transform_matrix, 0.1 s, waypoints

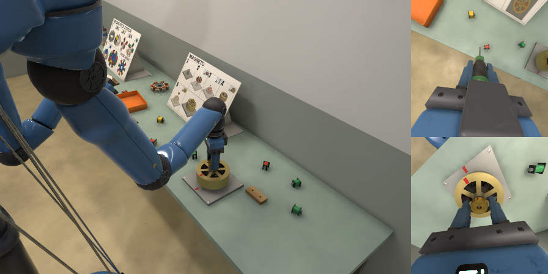R 544 -152 107, 0 0 -100, 59 81 0, 43. L 449 242 241, 52 0 -85, 0 -100 0, 30. Base. Camera -134 -668 836, 63 51 -59, 64 -77 1
right matrix: -0.806 0.591 -0.002 0.544 0.591 0.806 -0.003 -0.152 0.000 -0.003 -1.000 0.107; gripper: 0.043
left matrix: 0.852 -0.003 0.523 0.449 -0.001 -1.000 -0.004 0.242 0.523 0.002 -0.852 0.241; gripper: 0.030
base: 0.000 0.000 0.000

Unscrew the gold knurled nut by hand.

right matrix: -0.255 0.967 -0.004 0.544 0.967 0.255 -0.001 -0.151 0.000 -0.004 -1.000 0.107
left matrix: 0.851 -0.004 0.525 0.449 -0.001 -1.000 -0.005 0.243 0.525 0.004 -0.851 0.242; gripper: 0.000
